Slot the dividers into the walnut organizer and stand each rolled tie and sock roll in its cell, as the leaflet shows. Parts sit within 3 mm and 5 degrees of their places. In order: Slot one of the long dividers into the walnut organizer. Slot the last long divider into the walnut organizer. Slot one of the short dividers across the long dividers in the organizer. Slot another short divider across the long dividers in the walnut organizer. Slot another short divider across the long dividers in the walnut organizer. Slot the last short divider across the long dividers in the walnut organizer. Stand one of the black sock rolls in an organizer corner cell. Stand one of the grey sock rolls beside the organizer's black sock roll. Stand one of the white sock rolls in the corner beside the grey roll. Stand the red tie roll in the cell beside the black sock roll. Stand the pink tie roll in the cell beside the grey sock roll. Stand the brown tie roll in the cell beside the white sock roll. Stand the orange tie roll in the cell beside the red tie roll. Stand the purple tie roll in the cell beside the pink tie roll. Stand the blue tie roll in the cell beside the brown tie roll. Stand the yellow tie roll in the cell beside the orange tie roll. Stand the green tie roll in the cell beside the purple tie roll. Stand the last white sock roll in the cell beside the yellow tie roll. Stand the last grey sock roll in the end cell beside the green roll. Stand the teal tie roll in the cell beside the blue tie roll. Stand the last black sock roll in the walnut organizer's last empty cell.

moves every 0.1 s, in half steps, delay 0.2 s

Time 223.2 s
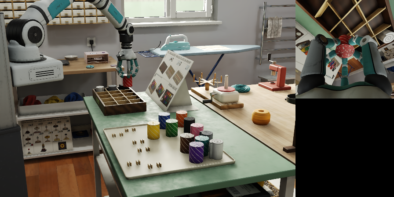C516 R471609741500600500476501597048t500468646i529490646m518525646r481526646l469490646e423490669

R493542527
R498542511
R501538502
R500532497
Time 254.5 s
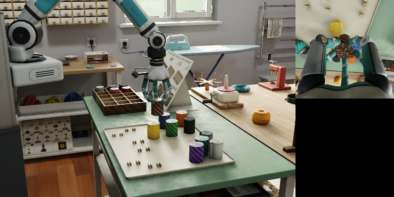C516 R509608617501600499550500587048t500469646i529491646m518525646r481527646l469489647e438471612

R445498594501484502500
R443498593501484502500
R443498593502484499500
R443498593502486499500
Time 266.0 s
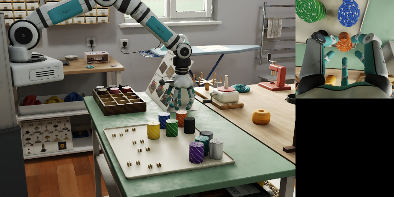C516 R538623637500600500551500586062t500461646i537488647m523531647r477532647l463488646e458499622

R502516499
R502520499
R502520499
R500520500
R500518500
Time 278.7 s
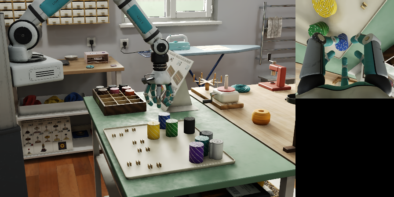C516 R515617627500600501513499599060t500462646i536488647m522530646r477531647l464488646e445479618

R534498394500514500500
R536498395499512498500
R536500395499512498500
R536500395499514498500
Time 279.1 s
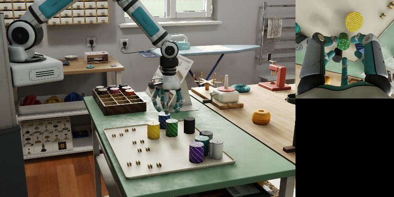C516 R523617604500600501523500597060t500462646i536488647m522530646r477531647l464488646e449483607

R536500395499514498500
R534502397498514501500
R534502397498514501500
R534504397499514498500
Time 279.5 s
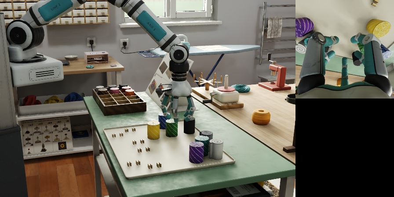C516 R532617582500600501533500594060t500462646i536488647m522530646r477531647l464488646e453489596

R532504398499512498500
R527508411499508498500
R523512426
R518518443
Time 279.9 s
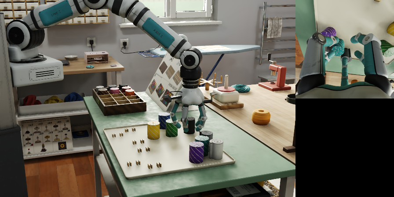C516 R540619559499600500542500591060t500462646i536488647m522530646r477531647l464488646e457500585

R513518456
R505510476
R500502493
hold
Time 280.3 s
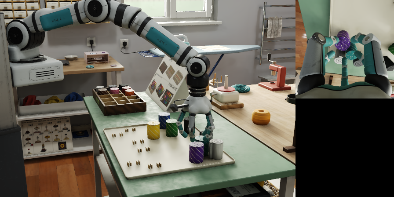C516 R544623548500600500542500591060t500462646i536488647m522530646r477531647l464488646e459512579

hold
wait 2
R497498502
hold
R497496502
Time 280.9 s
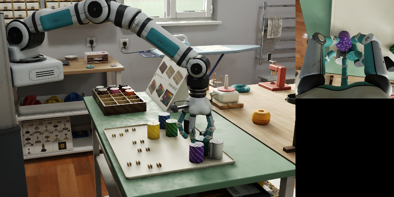C516 R544623548500600500542500591060t500462646i536488647m522530646r477531647l464488646e459512578

hold
hold
hold
R497500500500502500500
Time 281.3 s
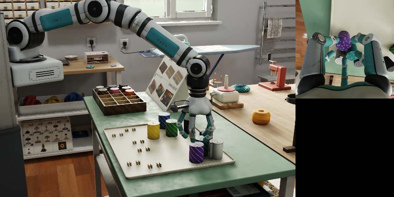C516 R544623548500600500542500591060t500462646i536488647m522530646r477531647l464488646e459512579

R496506498
R496508498
R498508497500502500500
R498508497
R498510497
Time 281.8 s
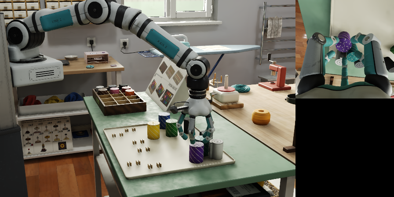C516 R544624548500600500543500590060t500462646i536488647m522530646r477531647l464488646e459513578

R497508500
R497508500500502500500
R497510500
R497510500
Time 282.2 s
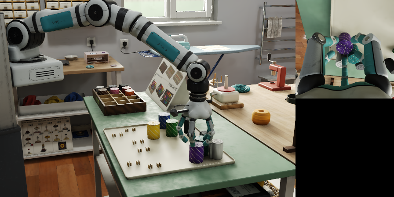C516 R544627547500600500544500590060t500462646i536488647m522530646r477531647l464488646e460515578

R498508501
R498508501
R498510501
R497506500
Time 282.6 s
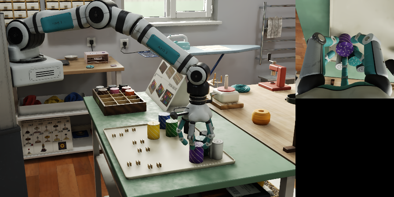C516 R544629547500600500545500589060t500462646i536488647m522530646r477531647l464488646e460517578

hold
hold
hold
R498498501t500503500i497501500m498498500r503497500l503501500
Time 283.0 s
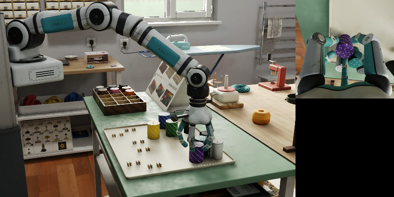C516 R544631547500600500545500589060t500462646i536488647m522530646r477531647l464488646e460519577

Rt500506500i493502500m496495500r505494500l506502500
Rt500509500i491503500m495492500r506492500l509503500
Rt500510500i490503500m494491500l510504500
Rt500501500i499500500m500499500r501498499l501500500
Rt500503498i493502497m496494497r505493496l506502497
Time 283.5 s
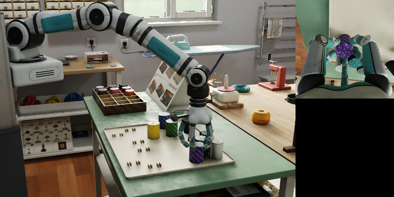C516 R544631547500600500545500589050t500468647i531490647m519527647r481527648l469490647e460519578

Rt500508495i487504493m492489493r509488493l512503494
Rt500511495i483506492m490486492r511485492l515505493
Rm491487493r510486493
hold
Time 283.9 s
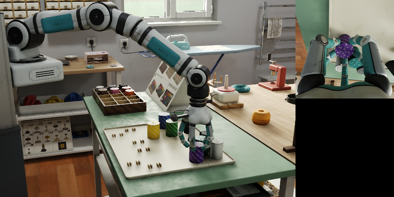C516 R544631547500600500545500589048t500468646i530490647m519526646r481526647l470490647e460519578

Rr510487494
Ri485506493
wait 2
R497474500
R496450498
R493426493
R488416494
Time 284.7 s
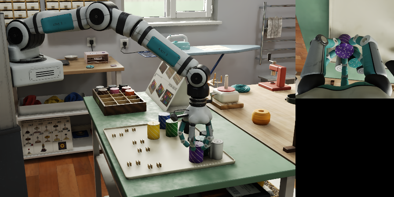C516 R544630547500600500545500589048t500469646i530490647m519526646r481525647l470490646e460517578

R478416518
R465430550
R459456579500496500500
R455482594500492500500
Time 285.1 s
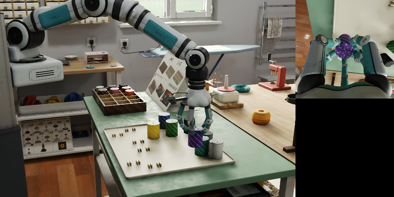C516 R542613547500600500545500589048t500469646i530490646m519526646r481525647l470490646e456504579

R453496603501490502500
R453496606501490502500
R453496606500488500500
R453496603500488500500
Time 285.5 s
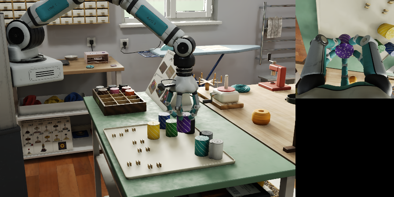C516 R532608566500600500540500591048t500469646i530490646m519526646r481525647l470490646e450488588

R453496603501490502500
R456498603501490502500
R456498603502490499500
R456498603502490499500
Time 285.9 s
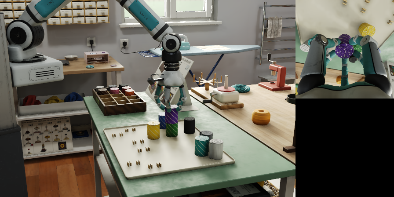C516 R522608589500600499533501594048t500469646i530490646m519526646r481525647l470490646e445479599

R454498604501490502500
R456500603501488502500
R455500602500488500500
R452498601500490500500
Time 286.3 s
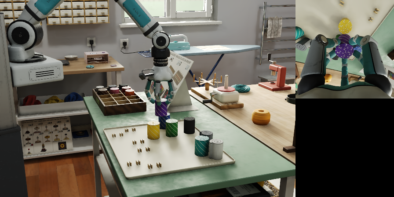C516 R513608612500600500526500597047t500469646i530490646m519526646r481525647l470490646e440473609

R451498602503490500500
R451500602503490500500t500511496i485507494m492487494r511488494
R452500601500490500500
R453498603500490500500
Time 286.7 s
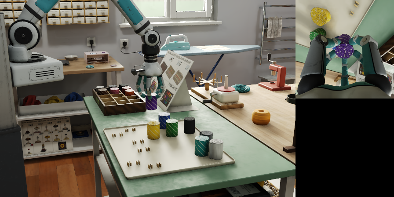C516 R503608634500600500517500598047t500469646i530490646m519526646r481525647l470490646e435470620

R452498604501490502500
R453498603503488500500
R453500603503488500500
R452500601501490502500
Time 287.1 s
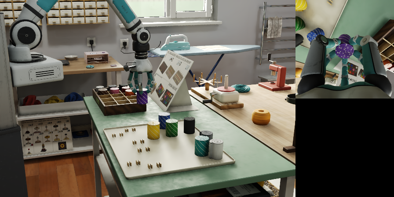C516 R492608657500600499510501599047t500469646i530490647m519526646r482526647l471490646e431469630

R454498600501490502500
R454498600503490500500
R453500598502490499500
R451500600502490499500
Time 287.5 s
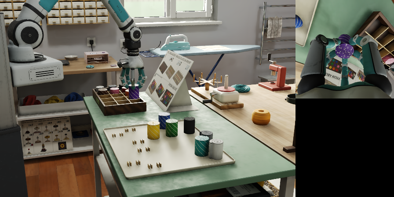C516 R482608679500600499502501600047t500469646i530490647m519526646r482526647l471490646e426470640

R451500600501488502500
R452498601501488502500
R453498598503490500500
R453500593503490500500
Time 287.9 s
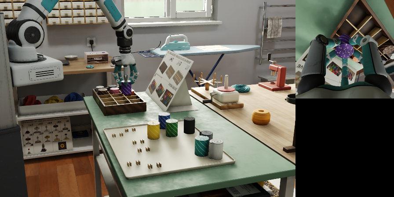C516 R471609701500600499494501600047t500469646i530490647m519526646r482526647l471490646e421472651

R460512581501492502500
R469522567500492500500
R478534545
R487542527
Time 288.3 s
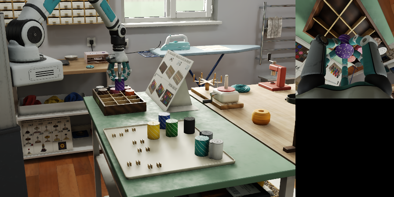C516 R461610722500600499486501599047t500469646i530490647m519526646r482526647l471490646e418478661

R494544509
R498538501
R500532497
R500524497
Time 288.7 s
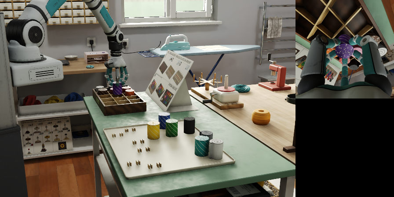C516 R458619729500600499484501599047t500469646i530490647m519526646r482526647l471490646e418485668

R500514497
Ri485508493r509487494
hold
hold
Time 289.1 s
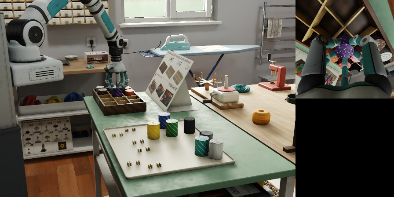C516 R458625729500600499484501599047t500469646i530490647m519526646r482526647l471490646e419489670

hold
hold
R501496494
hold
hold
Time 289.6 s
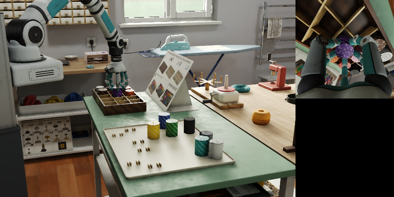C516 R458625729500600500484500599047t500469646i530490647m519526646r482526647l471490646e419489670

hold
R499500498
R499504498
R499508498
R500508500
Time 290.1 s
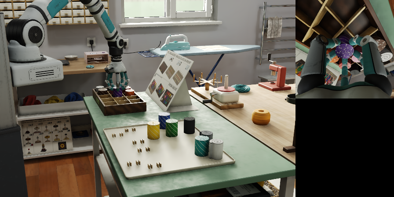C516 R458625729500600500484500599047t500469646i530490647m519526646r482526647l471490646e419488670

R500508500
R500508497
R499508496
R499506496
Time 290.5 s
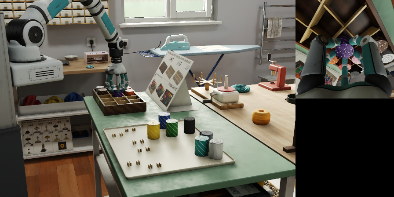C516 R458627729500600500484500599047t500469646i530490647m519526646r482526647l471490646e420490670

R499506498
R499506498
R499506498
R500504497
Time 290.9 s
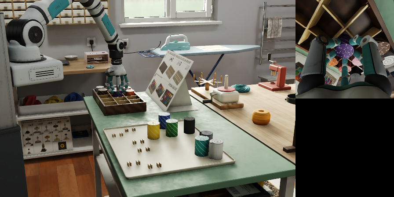C516 R458629729500600500484500599047t500469646i530490647m519526646r482526647l471490646e420491671

R500504497
R499504496
Ri485507493m492486494r510488494
R500498497
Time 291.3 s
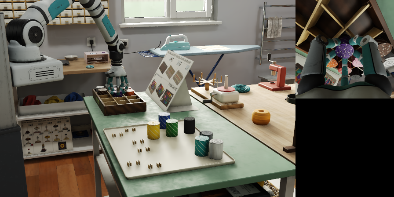C516 R458631729500600500484500599047t500469646i530490647m519526646r482526647l471490646e421492672

hold
R499498498
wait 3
Rt500509496i487506494m493488495r509489495l512504495
Rt500504499i494503498m497495498r504496498l505502498
Rt500499500i501500500m500500501r500501500l499500500
Rm500501500
Rt500499500r499500500
Ri501500500m501500500r499500500l499500500
Rt500498500i502500500m502501500r499502500l498499500
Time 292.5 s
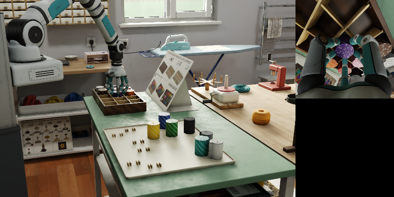C516 R458631729500600500484500599051t500467646i532490647m520528647r480527647l469490647e421493672

Rt500496500i503499500m502503500r498503500l497499500
Rr499502500
Rm500501500
hold
Rl499500500
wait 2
R500478497
R503458493t500499500i501499500m501501500r499501499l499499500
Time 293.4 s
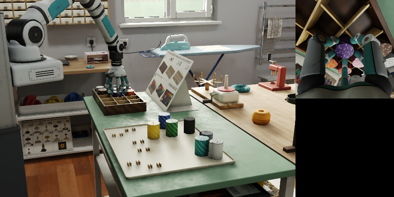C516 R458631729500600500484500599058t500463647i535489647m521530647r479529647l465489647e421493672

R511446477500504500500t500498500i502499500m502502500r498502499l498499500
R521446458500508500500t500498500
R538456436500512500500
R549470418500514500500l499500500
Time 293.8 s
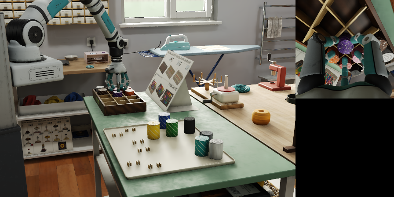C516 R459624727500600500485500599059t500462647i536488647m522531647r478530646l464488647e420488669

R558484406500516500500
R559490403500516500500
R556494403500516500500
R557494405500516500500
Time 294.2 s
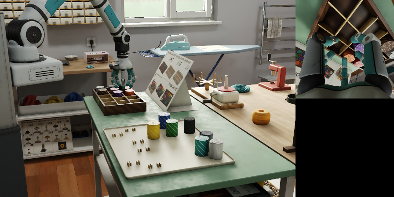C516 R470617711500600500496500600062t500461647i537488647m523532647r477531646l463488647e424480659

R557496402500516500500
R557496402499516498500
R557498402497518500500
R559500403498516501500
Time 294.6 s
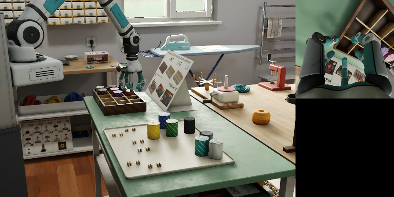C516 R482617691500600501508499600062t500461647i537488647m523532647r477531646l463488647e430477648

R559502403500516500500
R559502403499516498500
R557500402499516498500
R556502403500516500500
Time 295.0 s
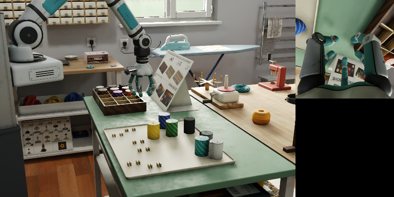C516 R496617670499600500520500598062t500461647i537488647m523532647r477531646l463488647e437477638

R554504404500516500500
R551508407499516498500
R548510416499516498500
R540516429499514498500
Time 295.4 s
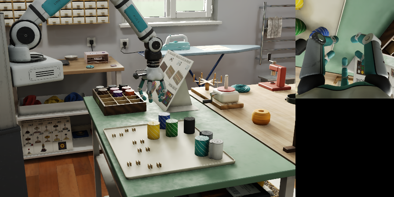C516 R508618650499600501532500595062t500461647i537488647m523532647r477531646l463488647e443480628

R532518445
R522520459
R511512477
hold
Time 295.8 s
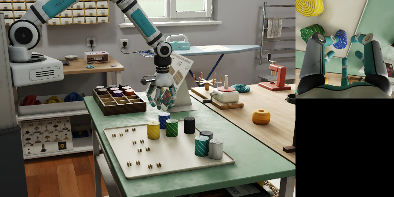C516 R518621634500600500540500591062t500461647i537488647m523532647r477531646l463488647e449484621

hold
hold
hold
hold
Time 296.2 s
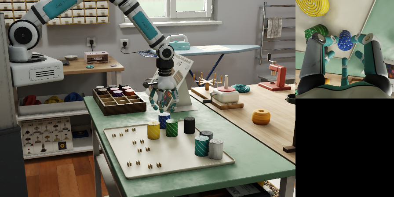C516 R519623631500600500540500592062t500461647i537488647m523532647r477531646l463488647e450486619

hold
R498498501
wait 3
R496508498
R496516498
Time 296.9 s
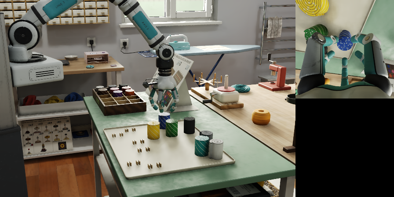C516 R519623632500600500540500592062t500461647i537488647m523532647r477531646l463488647e450486620

R496520498
R497520500
R497520500
R500516500
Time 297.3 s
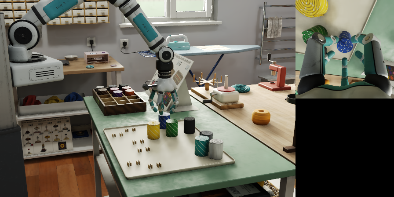C516 R519626632500600500540500592062t500461647i537488647m523532647r477531646l463488647e451488620

R500512500
R497510500
R497506500
hold
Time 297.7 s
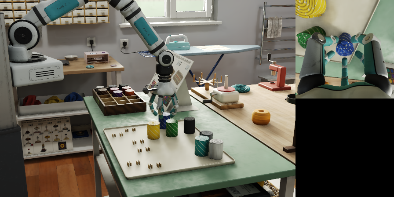C516 R519630632500600500540500592062t500461647i537488647m523532647r477531646l463488647e453490620

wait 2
Rt500503500i496501500m498497500r502498500l504501500
Rt500507500i493503500m496494500r504495500l507502500
Rt500510500i490503500m494491500r505493500l510503500
Rt500511500i489504500m493490500r506491500l511503500
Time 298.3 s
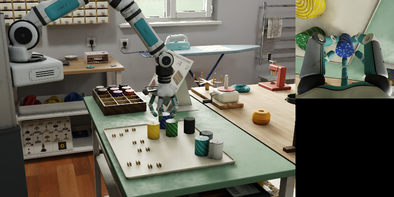C516 R519631632500600500540500592061t500462647i536488647m523531647r477531646l463488647e453491620

Rt500499500i499500500m498498500r504495501l500500499
Rt500504497i493502496m496495496r503496497l507502496
Rt500509495i487504493m493490493r506491494l513504493
Rt500513495i483506492m490487493r509488493l517506493
